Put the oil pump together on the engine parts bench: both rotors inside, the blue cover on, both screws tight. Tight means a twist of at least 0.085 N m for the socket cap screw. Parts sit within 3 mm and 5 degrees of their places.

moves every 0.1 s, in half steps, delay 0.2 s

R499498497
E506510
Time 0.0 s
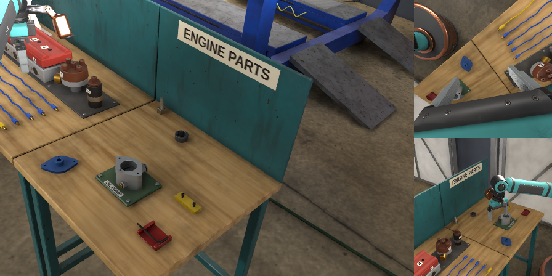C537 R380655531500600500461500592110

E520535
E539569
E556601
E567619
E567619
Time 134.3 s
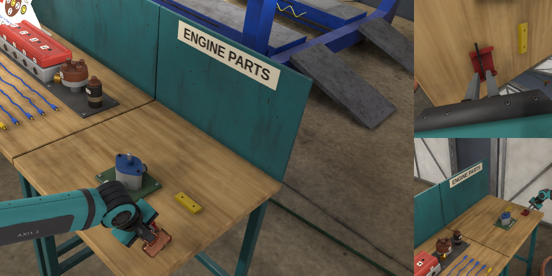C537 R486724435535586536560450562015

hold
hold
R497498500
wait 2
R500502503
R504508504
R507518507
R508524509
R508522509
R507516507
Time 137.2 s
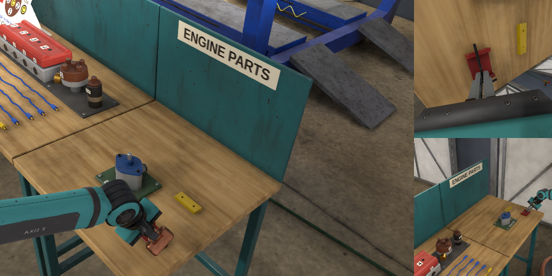C537 R488724437535586536560450562005

hold
hold
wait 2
R497490500497496497500
R497482503492490494500
R496474507483476488500
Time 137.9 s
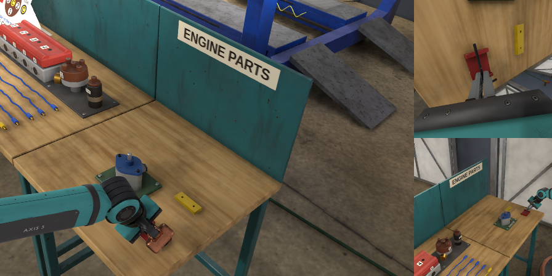C537 R488723437535587536560450562005

R494470511474464483500
R492470515464450478500
R488466521456440473500
R487468526452434470500
R485466531451432469500
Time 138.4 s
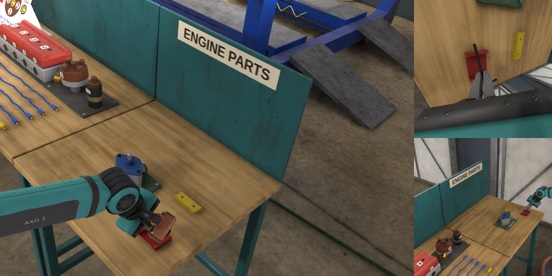C537 R488719438536588531545454576005

R484466536450430467500
R483468540449430469500
R484468545449430468500
R483468548449430467500
R482468550448432465500
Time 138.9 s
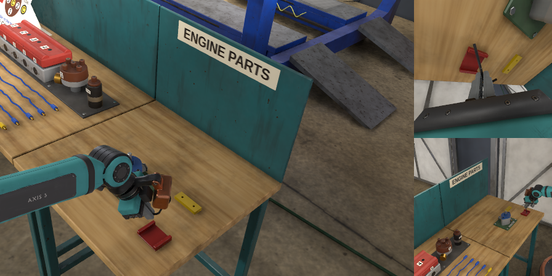C537 R485713444543588520498479598005

R480468553448432466500
R480470555448432466500
R480472557448434465500
R479472557447434463500
R479472558446436462500
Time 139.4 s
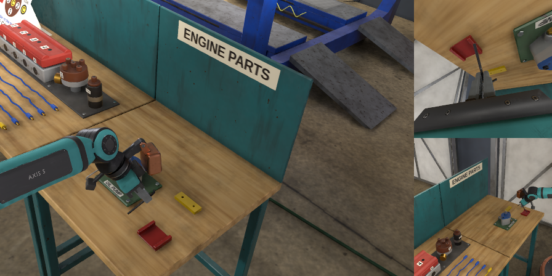C537 R482707454555583512454519587005

R480474558445436459500
R482476557445436459500
R482480555446438459500
R482480554447440459500
R480484552450446459500
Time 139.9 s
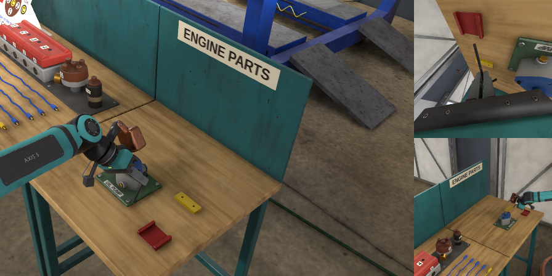C537 R478703465570570511434559547005

R482488551455452462500
R481496546462460466500
R483502543470470474500
R488508530482480480500
R492510519489488489500
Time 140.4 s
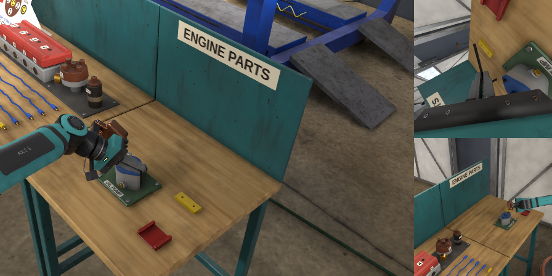C537 R475700475582555517444583500005

R494508509
R497504503
hold
hold
hold
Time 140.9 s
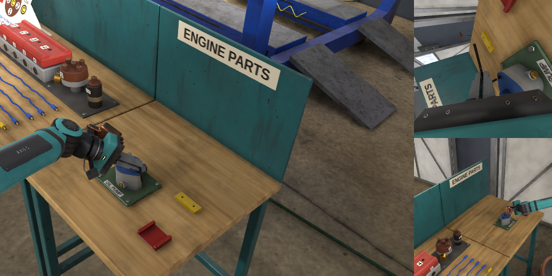C537 R474702480584550520452587488005

hold
R499498498
hold
R499498496
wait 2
R499500498
hold
R499502498500498500500
R499504498
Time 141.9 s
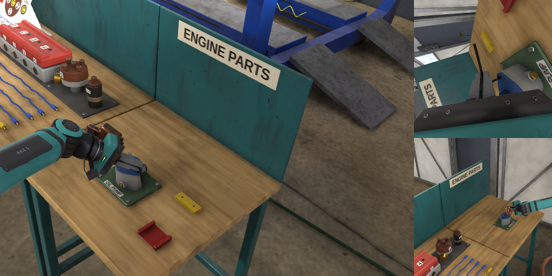C537 R474702480584550520452587488005

R499506498
R498506499
R498506499
R498504499
R499504498
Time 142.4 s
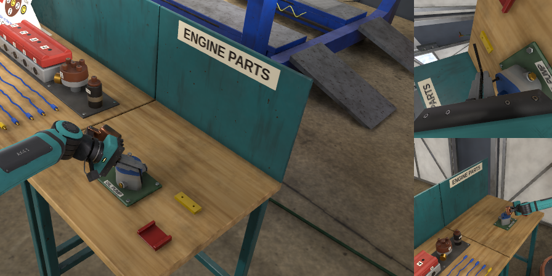C537 R474703480584550521452587487005

R499502498
hold
hold
R497500497500506500500
R495500497500516500500
R493500496500526500500
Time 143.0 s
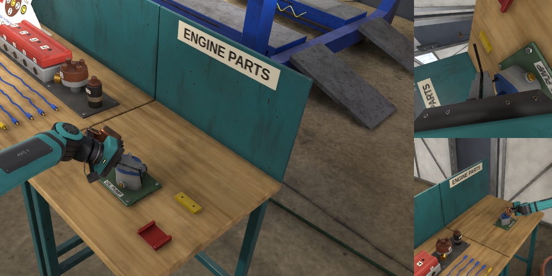C537 R474704480584550521452587488005

R491500496498536502500
R489500496498540502500
R488500496498542502500
R490500497500540500500
R488500497502538500500
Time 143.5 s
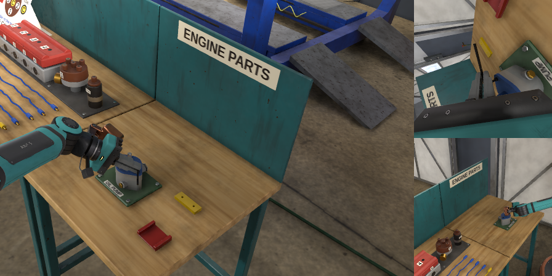C537 R473704479587549507451587496005

R490500498502534502500
R490500499502528502500
R492498499500520502500
hold
R498498500500500502500
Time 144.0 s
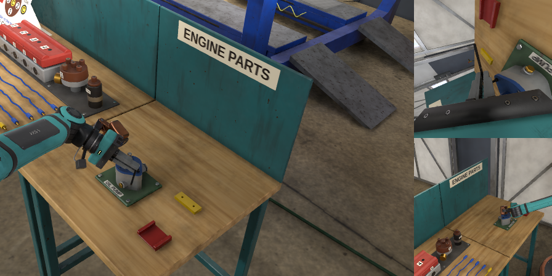C537 R471704479586549486451587507005

R500498500502488502500
R500494500502482502500
R500490500502480500500
R500484500
R500478498
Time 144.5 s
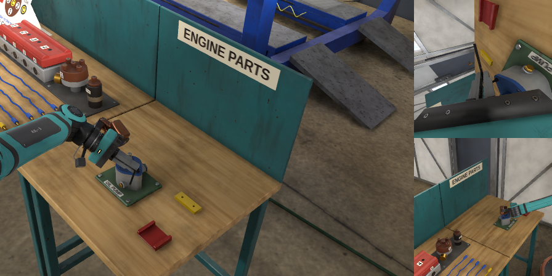C537 R471704479586550486451587507005

R498476498
R500476496
hold
R500488498
hold
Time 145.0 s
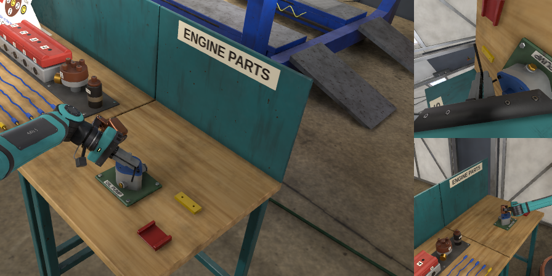C537 R471701479586550491451587505005

hold
hold
R498486498
R496472500
R485446509500498502500
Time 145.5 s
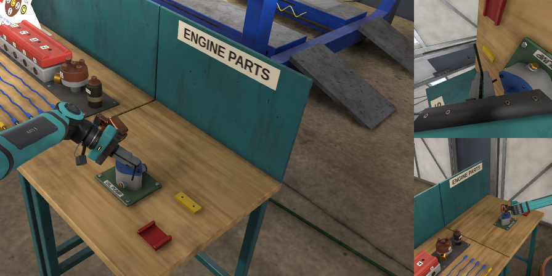C537 R471700479586550491451587505005

R472428523498496502500
R448432549496494502500
R427454570496492502500
R423498575496492502500
R431538567498492502500
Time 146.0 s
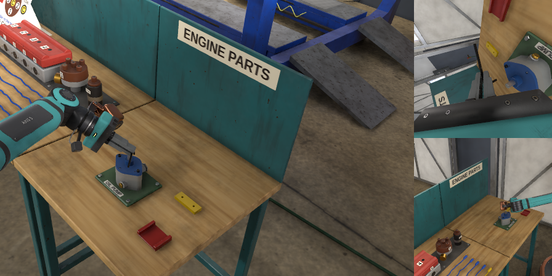C537 R467690484586551493449586503005

R451562545498496502500
R470568526
R484556512
R492538504
R496520500
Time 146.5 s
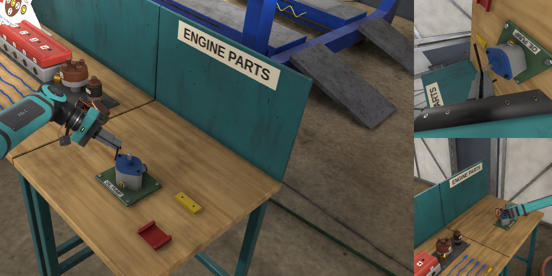C537 R456698495586551495448586500005

R498510498
hold
hold
hold
hold
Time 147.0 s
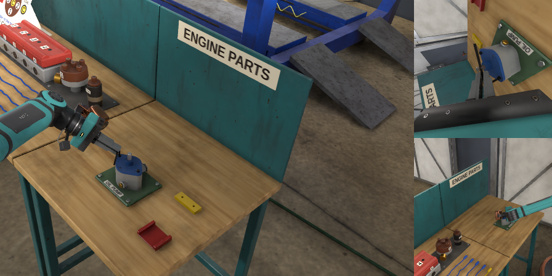C537 R455702495585552495448585500005

hold
R500500498
R498502498500500502500
R498504498
R498504498
R500506498
R500506498
R500506498
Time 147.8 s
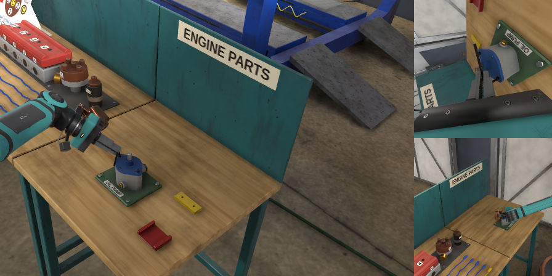C537 R455703495585553495447585499005

R498504498
R498504498
hold
hold
R496500498500506500500
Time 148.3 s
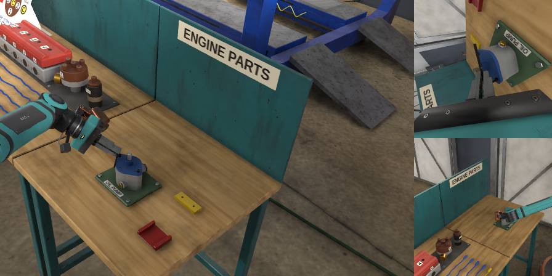C537 R456704495585552494448585500005

R494500498500516500500
R492500498500528500500
R490500498500536502500
R490500499500540502500
R490500499500542502500
R490500500500540502500
